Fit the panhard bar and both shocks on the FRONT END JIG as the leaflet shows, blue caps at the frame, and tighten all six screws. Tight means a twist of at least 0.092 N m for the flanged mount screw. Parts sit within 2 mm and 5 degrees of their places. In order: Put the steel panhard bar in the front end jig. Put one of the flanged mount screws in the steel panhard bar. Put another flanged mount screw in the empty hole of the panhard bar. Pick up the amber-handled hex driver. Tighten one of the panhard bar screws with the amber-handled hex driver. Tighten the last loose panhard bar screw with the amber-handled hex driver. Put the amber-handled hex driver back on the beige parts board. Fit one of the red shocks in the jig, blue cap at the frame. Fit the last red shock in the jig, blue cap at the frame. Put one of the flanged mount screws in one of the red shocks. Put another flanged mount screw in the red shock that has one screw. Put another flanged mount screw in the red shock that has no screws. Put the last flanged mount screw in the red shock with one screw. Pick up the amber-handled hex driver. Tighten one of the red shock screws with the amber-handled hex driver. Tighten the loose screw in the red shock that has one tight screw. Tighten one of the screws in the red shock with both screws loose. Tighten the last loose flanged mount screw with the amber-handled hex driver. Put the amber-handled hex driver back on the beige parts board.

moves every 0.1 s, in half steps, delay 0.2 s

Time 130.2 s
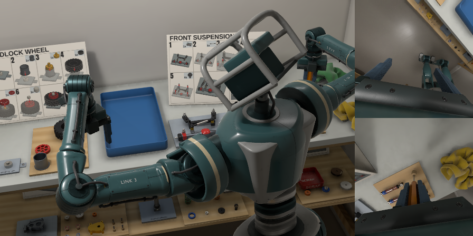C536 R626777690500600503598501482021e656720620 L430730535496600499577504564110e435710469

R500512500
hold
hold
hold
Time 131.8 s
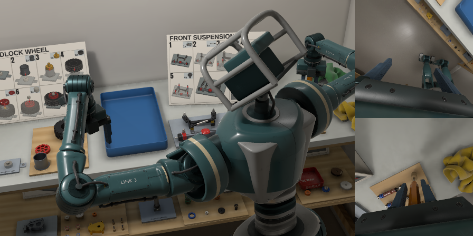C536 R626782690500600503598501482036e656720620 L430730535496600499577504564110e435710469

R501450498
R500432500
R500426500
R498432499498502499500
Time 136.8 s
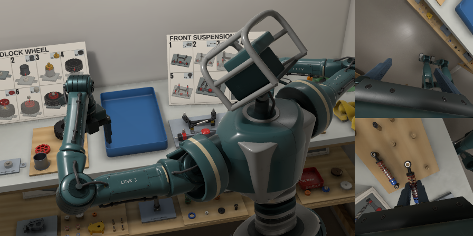C536 R578790663503600500476501403017e646727631 L430730535496600499577504564110e435710469

R383490488500558500500
R385492489502558501500
R386492488502558501500
R385496485501560503500
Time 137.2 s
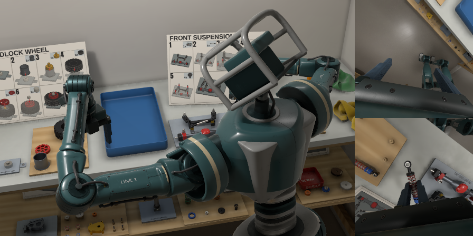C536 R551788660504600499437501422017e626732644 L430730535496600499577504564110e435709469

R384502484501560503500
R385504485500558500500e388506512
R386504488500556500500
R393506492502554501500
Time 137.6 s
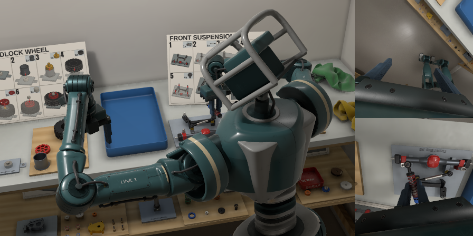C536 R525787656502600498409501458017e603736650 L430730535496600499577504564110e435709469

R406510493502548501500
R426518495502536501500
R448524497502526501500
R475524499499514502500
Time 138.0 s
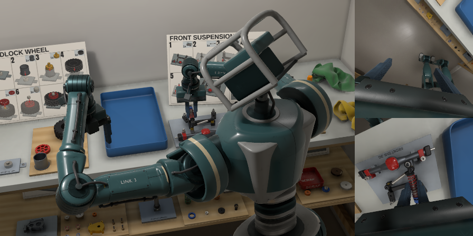C536 R502789655502600497400502494017e579737649 L430730535496600499577504564110e435710469

R491520499
hold
R500504500
hold
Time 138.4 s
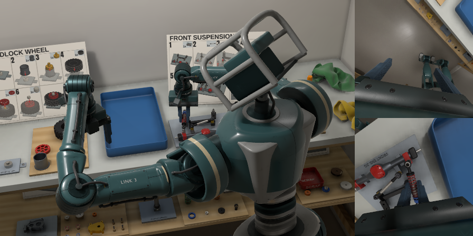C536 R497794654501600497400501503017e572739647 L430730535496600499577504564110e435710469

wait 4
R501500498
R499500497
R499502497
R501506498
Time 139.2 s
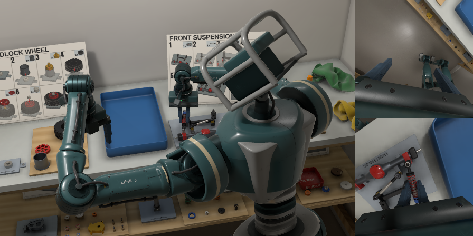C536 R497794654501600497400501503017e572739647 L430730535496600499577504564110e435710469

R500510500
R500512500
R500510500
R500504500500500500500
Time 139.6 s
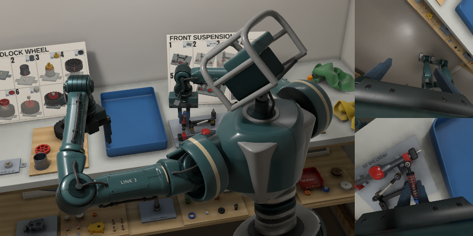C536 R497795654501600497400501503017e572740646 L430730535496600499577504564110e435710469

hold
hold
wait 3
R500500500501500498515
hold
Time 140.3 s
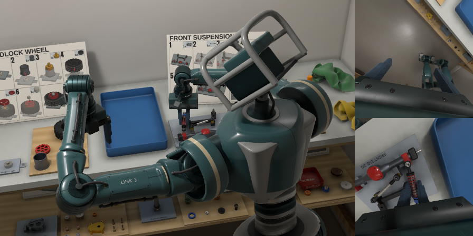C536 R497796654501600497400501503017e572740646 L430730535496600499577504564110e435710469

hold
R500500500
hold
hold
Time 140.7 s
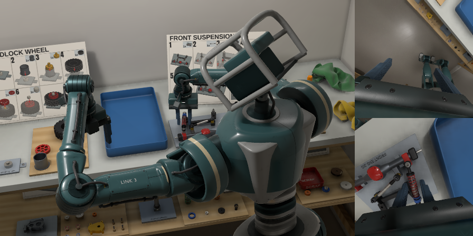C536 R497796654501600497400502503032e572740646 L430730535496600499577504564110e435710469

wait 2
R500490500499500502500
R502476501
R503464502500498500500
R510460503500496500500
R531464507500486500500
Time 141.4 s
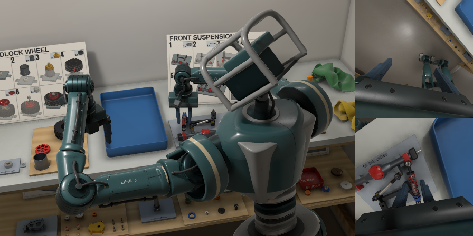C536 R497794654501600497400501503032e573739647 L430730535496600499577504564110e435710469

R557474513500472500500
R583484522500460500500
R598488526500450500500
R606490529498446499500
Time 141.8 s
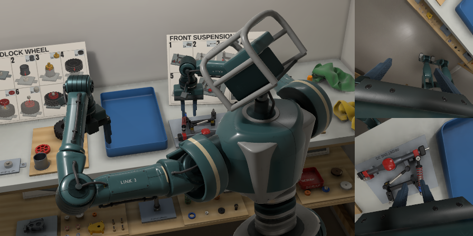C536 R502787655501600497400501495032e579736649 L430730535496600499577504564110e435710469

R610492531498444499500
R610496531500444500500
R610500531500446500500
R610500526500446500500
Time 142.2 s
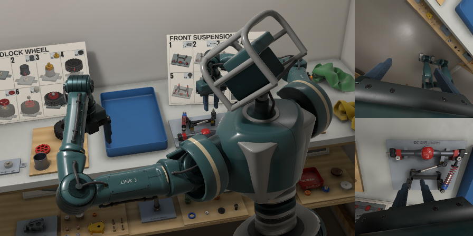C536 R527784662502600498412500453032e601734650 L430730535496600499577504564110e435710469

R611502525501444498500
R610506526499444497500
R613510530498444499500
R613512530500444500500
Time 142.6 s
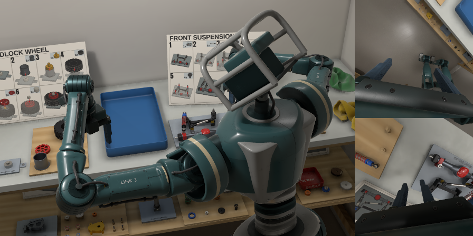C536 R553784668502600499438501421032e623731645 L430730535496600499577504564110e435710469

R609516528500444500500
R602520528500448500500
R590524528501454498500
R571532522501466498500
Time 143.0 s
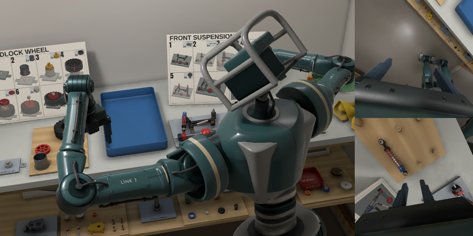C536 R578787675502600500476501403032e640728636 L430730535496600499577504564110e435710469

R549536511500476500500
R526530504500488500500
R507520500
R500512500
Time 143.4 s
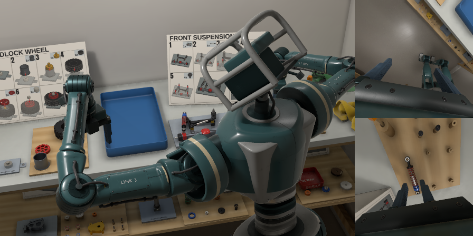C536 R594793680503600501503501400032e647726631 L430730535496600499577504564110e435710469

R499504502500500500500
hold
hold
hold
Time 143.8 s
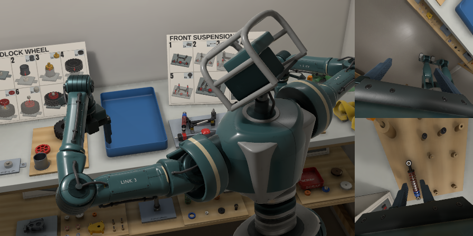C536 R595796680503600501505501400032e647726630 L430730535496600499577504564110e435710469

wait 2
R498512499
R497524498500498500500
R499530497
R501528498
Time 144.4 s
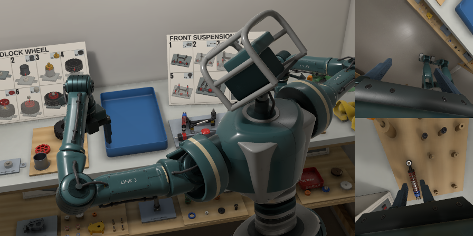C536 R595797680503600501505501400032e647727631 L430730535496600499577504564110e435710469

R503516499
hold
R500500500
hold
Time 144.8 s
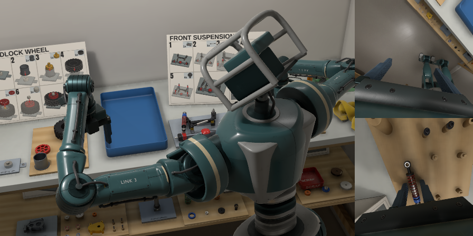C536 R595802680503600501506501400032e646728631 L430730535496600499577504564110e435710469

R500500500500500500468
hold
hold
hold
hold
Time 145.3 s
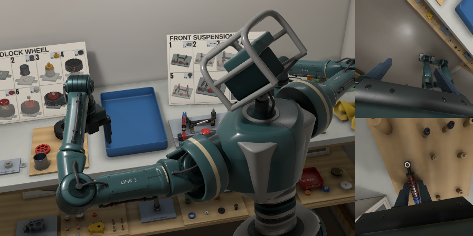C536 R595802680503600501506501400020e646728631 L430730535496600499577504564110e435710469

hold
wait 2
R500490500
R498480499500502500500
R488464497500506500500
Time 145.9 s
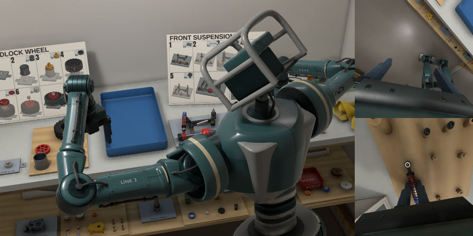C536 R595802680503600501506501400017e646728631 L430730535496600499577504564110e435710469

R472450492500514500500
R444448485500530500500
R420456478500546500500e469500528
R405468471500556500500e456506534
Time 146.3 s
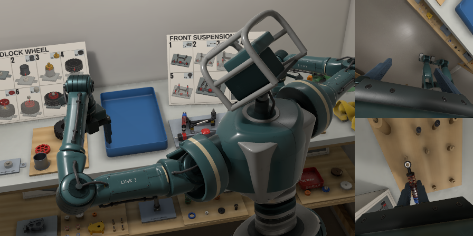C536 R590793679503600501497501400017e646727631 L430730535496600499577504564110e435710469

R400478468500560500500e447512538
R397486466498560499500
R395488469500560500500
R392496470499562502500
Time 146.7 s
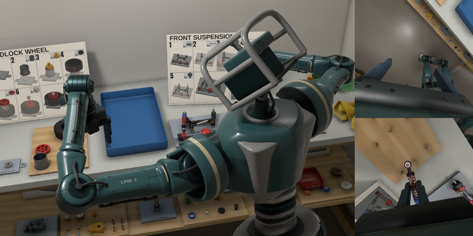C536 R569787671503600500456501410017e637728638 L430730535496600499577504564110e435710469

R395504472499560502500
R406510474500554500500
R418516474500548500500
R440522480502536501500
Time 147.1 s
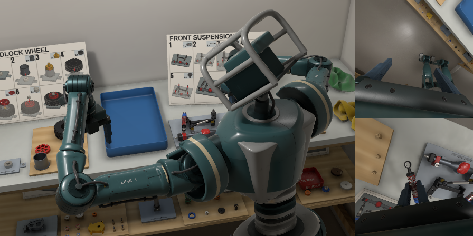C536 R548786665502600498425500434017e620733646 L430730535496600499577504564110e435710469

R459524487502524501500
R480522495500512500500
R494518499
R500510500
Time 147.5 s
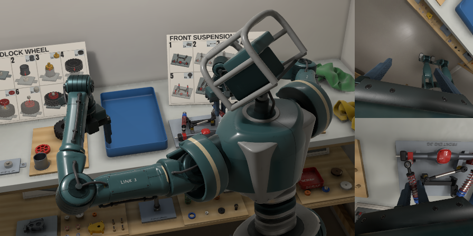C536 R533791661502600498409501458017e607736649 L430730535496600499577504564110e435710469

hold
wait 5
R503502499
R504504498
hold
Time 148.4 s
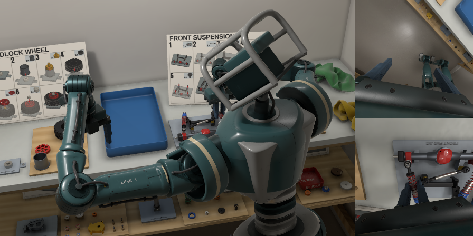C536 R532793661502600498409501459017e607737649 L430730535496600499577504564110e435710469

hold
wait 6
R500502500
R500504500
R500506500
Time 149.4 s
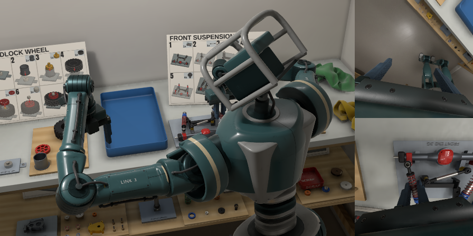C536 R533794660502600498409501459017e607738649 L430730535496600499577504564110e435710469

R500510500
R500512500
hold
R500504500500500500500
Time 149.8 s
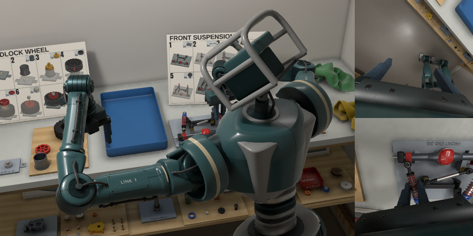C536 R533796660502600498409501459017e607738649 L430730535496600499577504564110e435710469

hold
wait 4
R502502501500500500515
hold
hold
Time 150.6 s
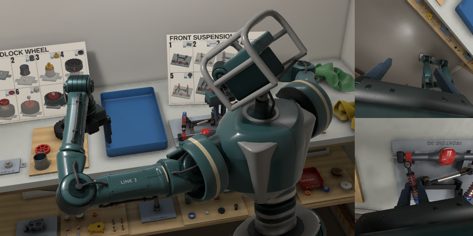C536 R533796660502600498409501459017e607738649 L430730535496600499577504564110e435710469

hold
hold
hold
R498488499500500500492
R499476497
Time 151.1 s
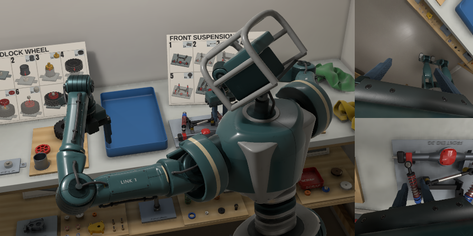C536 R533796661502600498409501459032e607739649 L430730535496600499577504564110e435710469

R501464498500498500500
R510460499500494500500
R531464500500478500500
R556474501500458500500
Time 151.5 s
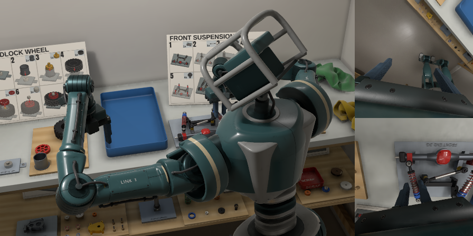C536 R533791660502600498409501458024e607737649 L430730535496600499577504564110e435710469

R583482498500440500500
R603486496500426500500
R613490498498418499500
R615496499498416499500
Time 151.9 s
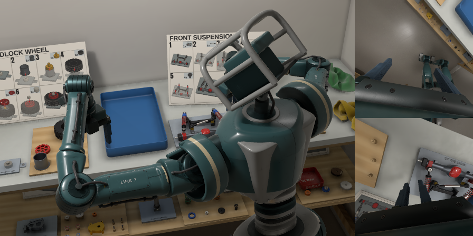C536 R548785660502600499430501429024e619733647 L430730535496600499577504564110e435710469

R617500500500416500500
R616502497500416500500
R616504497500414500500
R616508497498414499500
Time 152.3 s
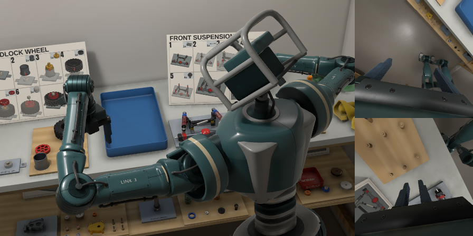C536 R575784661502600501486501401024e641728635 L430730535496600499577504564110e435710469

R616510497501416498500
R614512496501418498500e552472424
R607518497500422500500
R593524497500430500500
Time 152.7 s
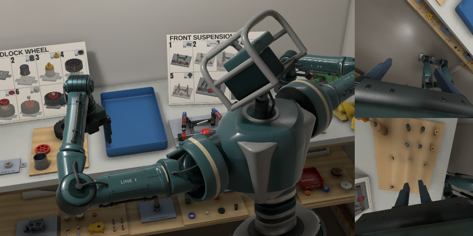C536 R601786661502600503547501412024e657719619 L430730535496600499577504564110e435710469

R572530497499446497500
R549534497498464499500
R523532500500480500500
R507524500
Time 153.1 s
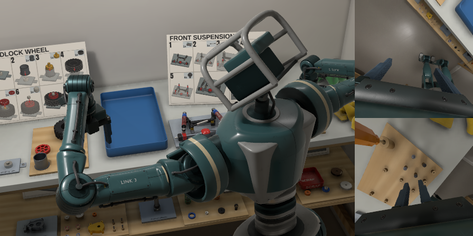C536 R619792661501600503582501442024e664715606 L430730534496600499577504564110e435710469

R500512500
hold
hold
hold
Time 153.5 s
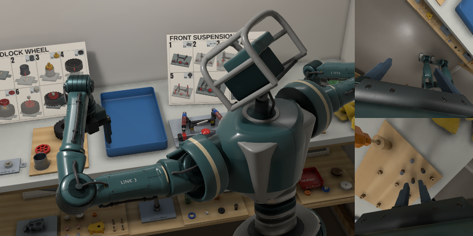C536 R621796662501600503585501447024e664714606 L430730535496600499577504564110e435710469

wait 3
R498502503
R499506506
R500516504
R502520501
R500514500
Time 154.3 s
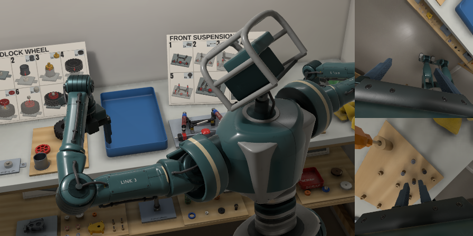C536 R621797662501600503585501447024e664715607 L430730535496600499577504564110e435710469

hold
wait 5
R502500501
hold
hold
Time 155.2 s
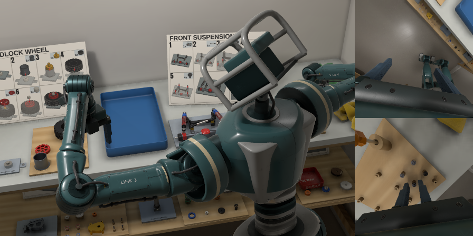C536 R621799662501600503585501447024e663715608 L430730535496600499577504564110e435710469

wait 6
R500500500500500500476
hold
hold
hold
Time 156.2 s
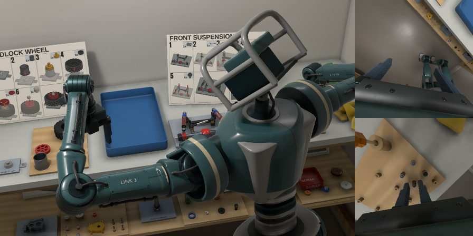C536 R621799662501600503585501447019e663715608 L430730535496600499577504564110e435710469

hold
hold
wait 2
R500488500
R498474499
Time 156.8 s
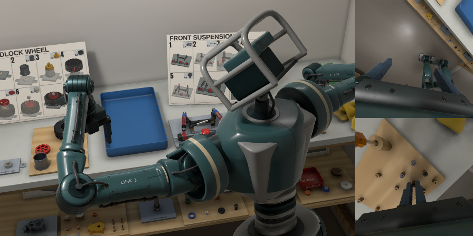C536 R621799662501600503585501447010e663715608 L430730535496600499577504564110e435710469

R485462498
R465454496e502512501
R432456492e492518521
R405462487
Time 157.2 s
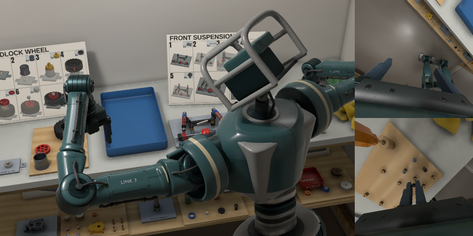C536 R619793662501600503585501447010e664714607 L430730535496600499577504564110e435710469

R391472484
R386478483
R384484479
R383486481
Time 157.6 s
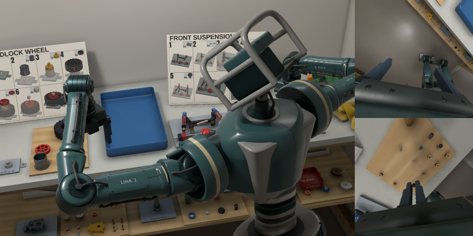C536 R598785659501600503585501447010e659719615 L430730535496600499577504564110e435710469

R382488483
R382492483
R381496480e403526568
R380496479e396520561
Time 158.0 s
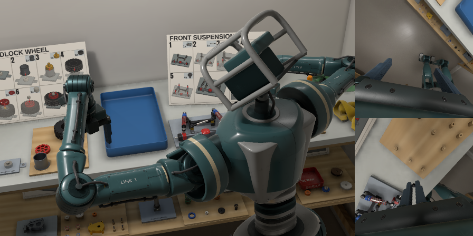C536 R572782655501600503585501447010e645726632 L430730535496600499577504564110e435710469

R380498482e389518552
R382500483
R385502482
R386504480
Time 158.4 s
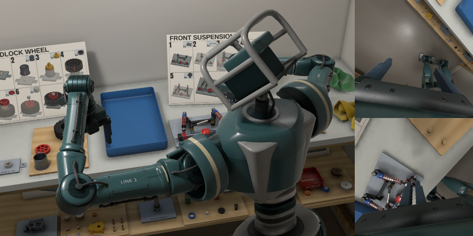C536 R546782651501600503585501447010e622731646 L430730535496600499577504564110e435710469

R384506484
R384508487
R393510485
R403512484
